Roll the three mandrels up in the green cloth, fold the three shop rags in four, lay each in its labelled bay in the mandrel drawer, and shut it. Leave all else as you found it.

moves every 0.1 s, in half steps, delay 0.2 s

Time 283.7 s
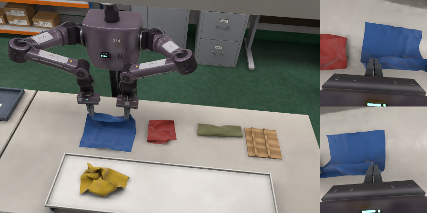C546 R415804524505598482401507509003e345705536 L463804520492598483401493509003e533704518

R494518462 L494514462496500498500
R494518462496500500500 L494516462
R494520464 L494518462498500498500
R495520466498500502500 L494518462496500498500
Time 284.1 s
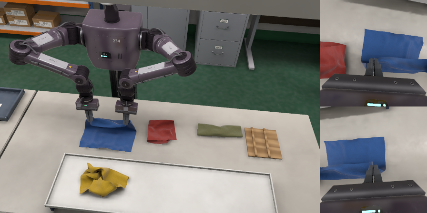C546 R414808516504598480401506509003e345708535 L462808511492598481401494509003e532706517

R495520466498500504500 L494520464
R497522468 L496520464498500498500e485506491
R497522468498500502500 L498520464e481506492
R495524468 L495522466498500498500
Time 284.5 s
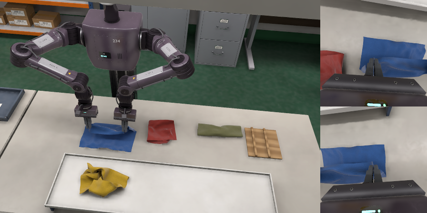C546 R413814507502598479400504509003e347711533 L461813501494598479400496509003e529708516

R495524470498500502500 L495524470
R495522472e517506488 L495522470498500498500
R497526474498500502500e517508488 L497526470
R499528474500500502500 L497530472500500498500
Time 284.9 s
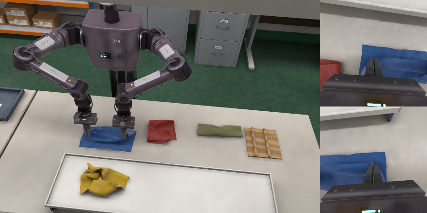C546 R411819501500598478400502509003e349713531 L460818495495598478400497509003e526711514

R498534478 L497534474500500496500
R498536480500500502500 L496536480
R497528486500500502500 L497530486502500498500
R497518492 L499520492
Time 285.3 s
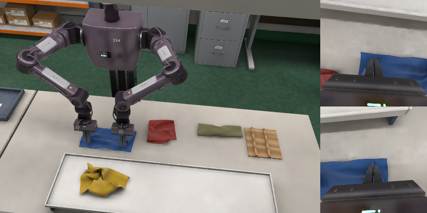C546 R411827495498598479400500508003e353717529 L459827488498598479400500509003e521715512

R500508498500500500500 L500508498
R500502502 L500502502
hold
hold
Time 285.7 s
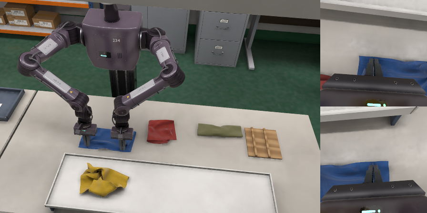C546 R411829494498598479400500508003e354719529 L459828487498598479400500509003e520717512

R498500500 L500502502
L500504502
R498502500 L500506500
R496502500500500500506 L500506500500500500507
hold
